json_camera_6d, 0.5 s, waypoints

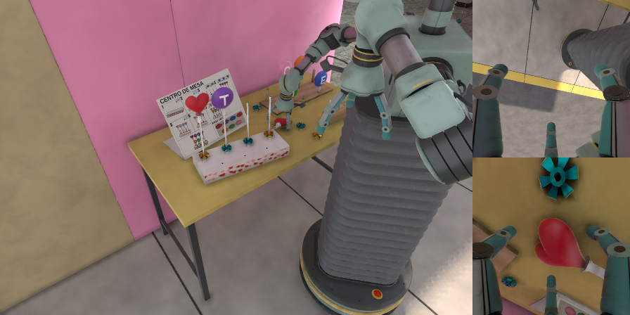R 237 -197 1652, -2 63 77, -66 57 -49, 121, tips 0 -69 147, 59 34 147, -59 34 147. L 274 -86 749, 4 75 66, 20 -66 73, 142, tips 0 82 147, 71 -41 147, -71 -41 147. Base. Camera 988, -4 -75 -66
{"right": {"position": [0.237, -0.197, 1.652], "rotation": [0.750, 0.522, -0.405, -0.661, 0.571, -0.487], "gripper": 0.121, "thumb": [0.000, -0.069, 0.147], "index": [0.059, 0.034, 0.147], "middle": [-0.059, 0.034, 0.147]}, "left": {"position": [0.274, -0.086, 0.749], "rotation": [-0.979, -0.100, 0.177, 0.198, -0.656, 0.728], "gripper": 0.142, "thumb": [0.000, 0.082, 0.147], "index": [0.071, -0.041, 0.147], "middle": [-0.071, -0.041, 0.147]}, "base": [0.000, 0.000, 0.000]}

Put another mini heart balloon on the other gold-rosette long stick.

{"right": {"position": [0.237, -0.180, 1.647], "rotation": [0.862, 0.317, -0.397, -0.507, 0.556, -0.659], "gripper": 0.122, "thumb": [0.000, -0.069, 0.147], "index": [0.060, 0.034, 0.147], "middle": [-0.060, 0.035, 0.147]}, "left": {"position": [0.274, -0.086, 0.749], "rotation": [-0.979, -0.100, 0.177, 0.198, -0.656, 0.728], "gripper": 0.142, "thumb": [0.000, 0.082, 0.147], "index": [0.071, -0.041, 0.147], "middle": [-0.071, -0.041, 0.147]}, "base": [0.000, 0.000, 0.000]}
